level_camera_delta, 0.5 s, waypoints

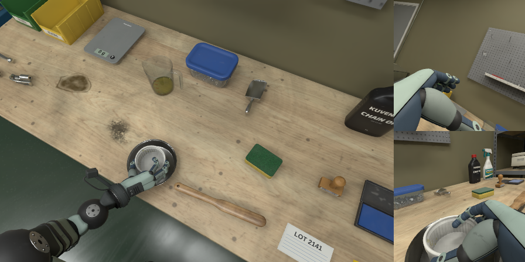R -165 675 246, 8 52 85, 99 -15 0, 64, tips 15 -6 104, 17 54 103, 4 88 106, -11 85 104. L -512 395 100, 84 10 53, 49 30 -82, 81, tips 13 10 103, 18 -89 104, 3 -89 105, -11 -90 102. Camera 732, -3 89 45, 100 4 0

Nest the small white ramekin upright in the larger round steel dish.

R500501500500500500505t500497500i500503500m500503499r500504499 L500500500500500500500
